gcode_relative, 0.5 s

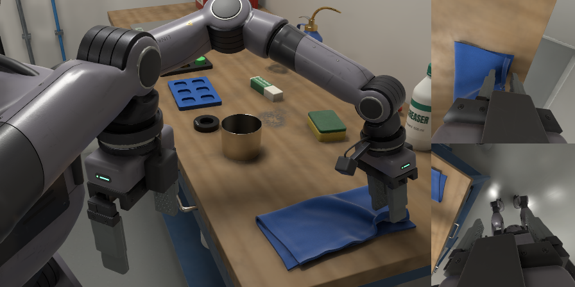R 339 34 1087, 0 0 -100, 0 -100 0, 94. L 581 411 923, 23 2 -97, 75 -64 16, 35. Camera 604 -294 1464, -38 75 -53, 90 44 -2

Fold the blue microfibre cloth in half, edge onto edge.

T2 G91 G1 X18.9 Y-15.3 Z0.0 A-1.9 B-5.5 C-0.2 S35.2
